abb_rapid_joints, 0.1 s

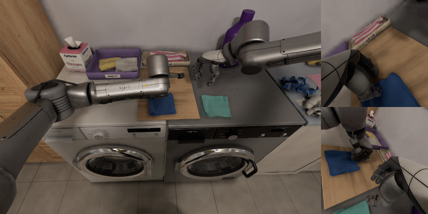R joints 97 69 -108 119 70 -29 40, 640 -178 137, 0 0 -100, 73 68 0, 40, tips 14 23 134, 25 79 135, 7 79 135, -11 79 132. L joints 65 28 -71 97 34 -84 84, 691 -3 29, -2 0 -100, -100 -5 2, 31, tips 15 -27 133, 25 -73 135, 7 -75 135, -11 -74 131. Torso joints 703. Base. Head 0 49. Camera 135 -1 548, 66 0 -76, 0 -100 0
T_ROB_R: MoveAbsJ [97.3,69.5,-107.5,118.9,69.8,-29.0,39.7], vmax, fine, tool0;
T_ROB_R: g_MoveTo 39.8;
T_ROB_R: Set_thumb [14.0,22.9,133.9];
T_ROB_R: Set_index [24.6,78.9,135.2];
T_ROB_R: Set_middle [6.7,78.9,135.1];
T_ROB_R: Set_ring [-11.2,79.1,131.6];
T_ROB_L: MoveAbsJ [64.7,27.5,-70.9,96.8,33.6,-84.4,84.5], vmax, fine, tool0;
T_ROB_L: g_MoveTo 31.1;
T_ROB_L: Set_thumb [14.8,-27.0,133.5];
T_ROB_L: Set_index [24.9,-73.4,134.9];
T_ROB_L: Set_middle [6.7,-75.4,134.6];
T_ROB_L: Set_ring [-11.3,-74.1,131.5];
Set_torso [702.9];
Set_base [0.0,0.0,0.0];
Set_head [0.0,48.8];

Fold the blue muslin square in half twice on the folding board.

T_ROB_R: g_MoveTo 40.2;
T_ROB_R: Set_thumb [14.4,22.9,133.9];
T_ROB_R: Set_index [24.6,79.3,135.6];
T_ROB_R: Set_ring [-11.1,78.8,131.6];
T_ROB_L: MoveAbsJ [64.7,27.6,-70.8,96.8,33.6,-84.4,84.5], vmax, fine, tool0;
T_ROB_L: g_MoveTo 32.4;
T_ROB_L: Set_thumb [14.3,-25.6,133.7];
T_ROB_L: Set_index [25.1,-74.9,135.3];
T_ROB_L: Set_middle [6.5,-74.8,134.6];
T_ROB_L: Set_ring [-11.3,-75.0,131.5];
Set_base [0.1,0.0,0.0];
